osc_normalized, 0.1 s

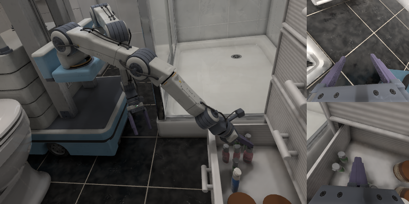R 960 -323 191, 68 16 -72, 24 -97 0, 0. L 483 -170 128, 28 -51 -81, -60 -75 27, 80. Camera 765 -939 856, -21 79 -57, 98 15 -15

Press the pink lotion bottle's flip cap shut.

[-0.006, -0.007, 0.037, 0.000, 0.000, 0.000, 1.00, 0.000, 0.000, 0.000, 0.000, 0.000, 0.000, -1.00]
